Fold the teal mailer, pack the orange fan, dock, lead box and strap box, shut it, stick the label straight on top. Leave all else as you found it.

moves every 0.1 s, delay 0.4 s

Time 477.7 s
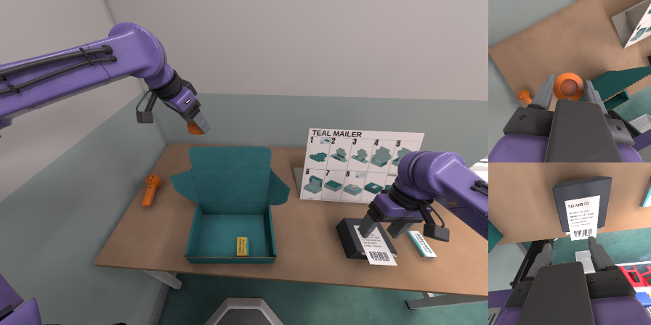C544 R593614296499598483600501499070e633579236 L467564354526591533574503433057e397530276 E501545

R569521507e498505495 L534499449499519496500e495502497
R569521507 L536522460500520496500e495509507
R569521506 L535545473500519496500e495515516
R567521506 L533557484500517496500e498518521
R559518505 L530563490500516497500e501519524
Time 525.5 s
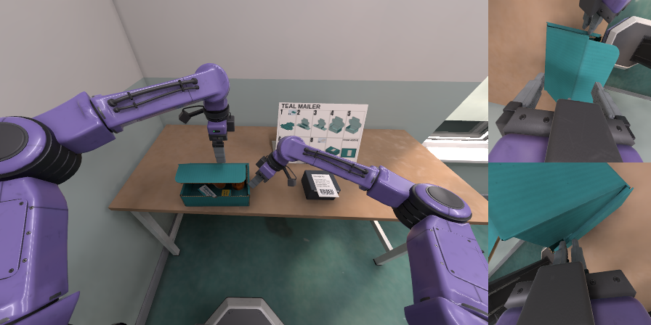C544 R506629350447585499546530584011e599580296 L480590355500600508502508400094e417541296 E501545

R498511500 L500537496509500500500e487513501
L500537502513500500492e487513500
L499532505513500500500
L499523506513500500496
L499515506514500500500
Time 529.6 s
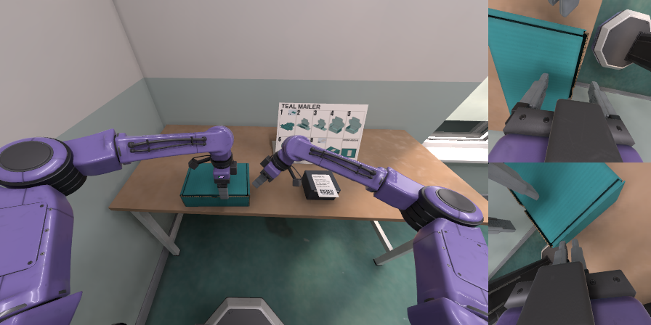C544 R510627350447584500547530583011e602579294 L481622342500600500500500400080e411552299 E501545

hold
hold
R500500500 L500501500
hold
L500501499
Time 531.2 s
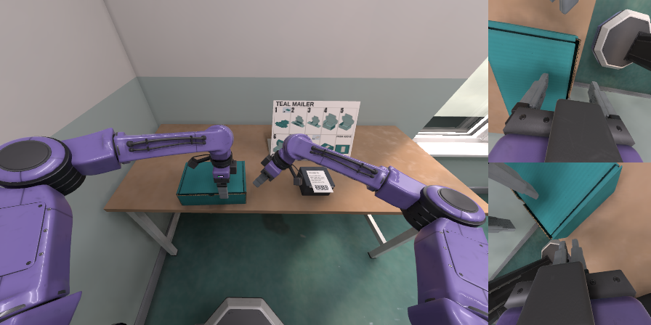C545 R511627349447585499547530583011e602579295 L482623341500600499501499400080e410551297 E501545

R496504505 L496503506
R497502503 L497502503
hold
hold
hold
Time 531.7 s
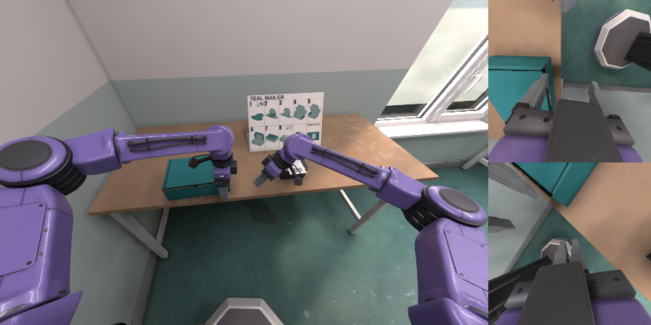C544 R511626350447585500547530583011e603579294 L481622342500600501501501400080e411551299 E501545

hold
hold
hold
hold
R510495497500506504500 L487499508501499500500
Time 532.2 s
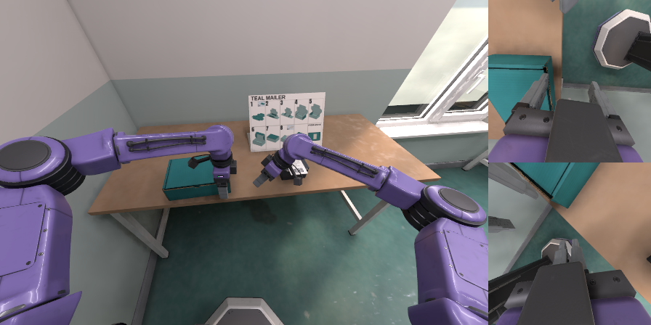C544 R511626350447585500547530583011e603579294 L481622342500600500500500400080e411551299 E501545

R519492495499512508500 L471498518503498500500
R528488493498517512500 L455497529504497500500
R531487491498519514529 L448495534505496500460e473506488
R532486491498520514500 L444495536505496501460e474510489
R533487492498520514500 L441496538505496501460
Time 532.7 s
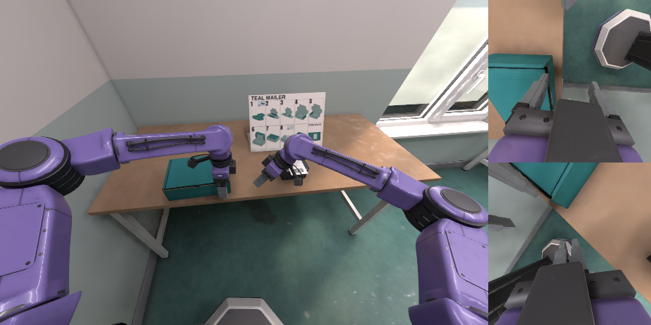C544 R512626349445584501549531582011e603579293 L479622343500600501501501400080e410551298 E501545

R532486493498520514500 L441496538505496501460
R533486493498520514500 L441496538506496501460
R533486492498520514500 L442496537506496501500
R534486492498520514500 L442496537506496501500e488511495
R534486492499519514500 L442496538505496500500
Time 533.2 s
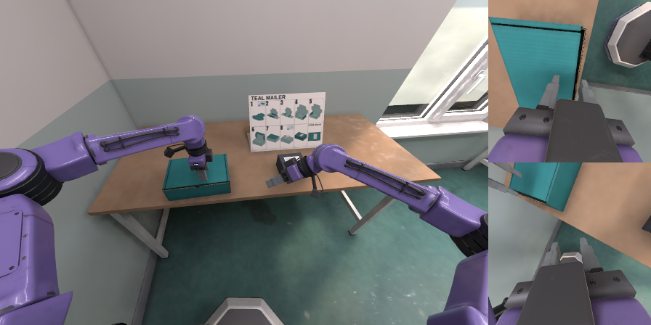C544 R525620346433572517563543565040e619579278 L457620357499600507506507400040e400554294 E501545

R534486493499519514500 L443496537505496500500
R535486493498520514500 L450497532505496500500
R535486493498520514500 L461497525505497501500
R536486492498520514500 L476498515503498501500
R535486492499520514500 L489498508
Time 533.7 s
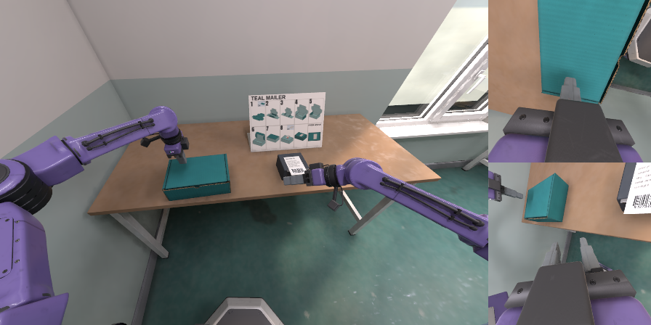C544 R540614343427558536568558544040e629578258 L433618373498599514512515402000e394558291 E501545

R536487492499520514500
R534488493498520514500
R531491496498520514500e497491464
R526494499498520514500e497491472
R520501503499520514500e498491481
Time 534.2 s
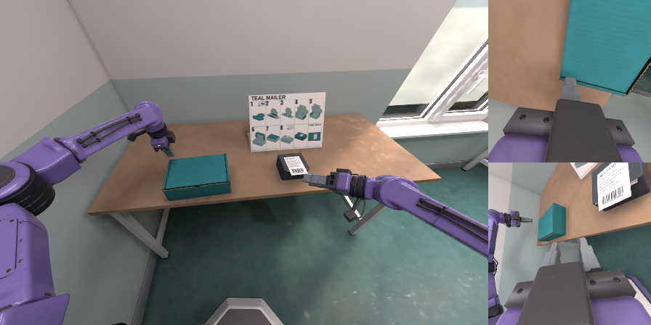C544 R555608340430544556565573523040e633575238 L419618381497598519515519403000e394560291 E501545

R515506506499519514500e498490493
R508510508499517513500
R503513510499515511500
R498514510499514510500
R494519513499515510500
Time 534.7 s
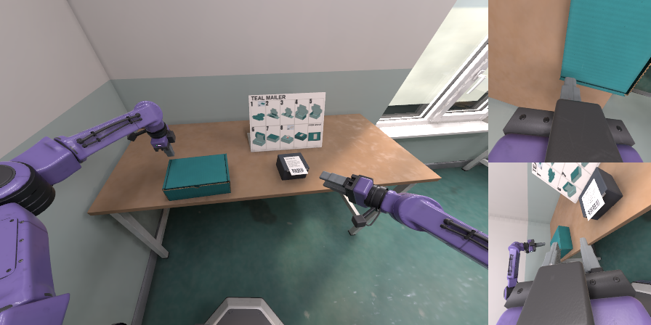C544 R566606339442533574552585503040e633572224 L420617381497598519515519403000e394560292 E501545

R492524516499518512500
R492529519498520513500
R492531520498521514500
R492531520498521514500
R490531519498520513500e493553531
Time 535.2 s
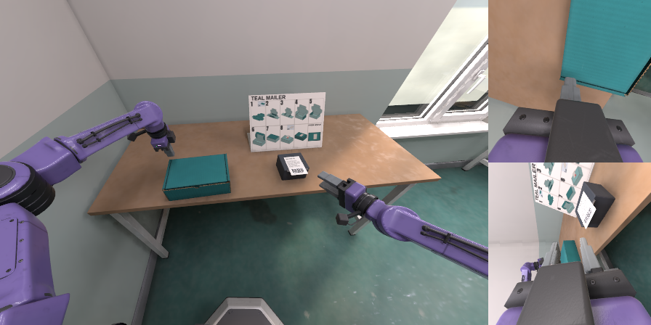C544 R566611344455525586537593492040e633566229 L420618381497598519515519403000e394560292 E501545

R490528517498519512500e490552527
R491525515498516511500
R494517510499512508500
hold
hold
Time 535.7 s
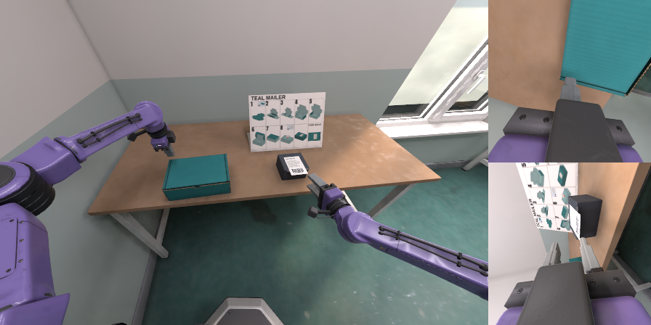C544 R563624352477521595514597482040e633583243 L420617381497598519515519403000e394559292 E501545

hold
R500500500
hold
R500502505501500500500
R498505514503499500500
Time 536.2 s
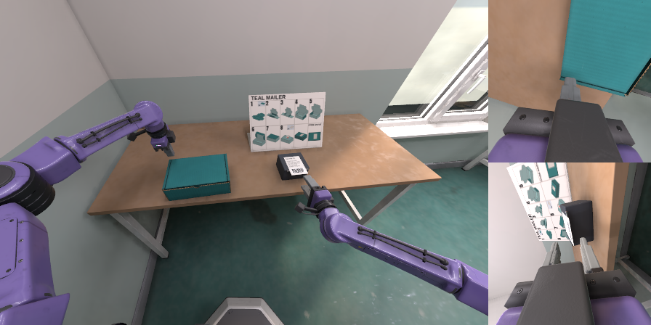C544 R561629355488521597502598480040e629595249 L420617381497598519515519403000e394559291 E501545

R497508524505499501500
R497509532506499501500
R497508533
R497505531
R497502523501500500500
R498500513
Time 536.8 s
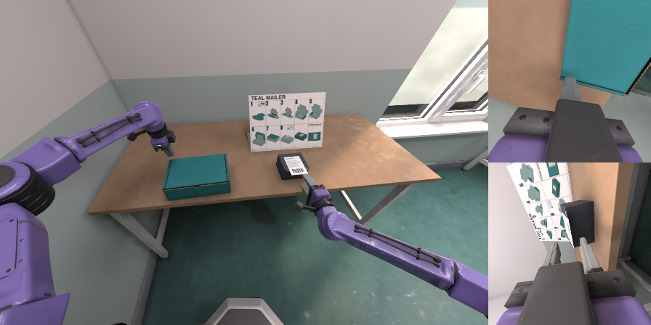C544 R561631359487518598503598482040e628598251 L420617381497598519515519403000e394559292 E501545

R499500505
hold
hold
R500500500500500500460
hold
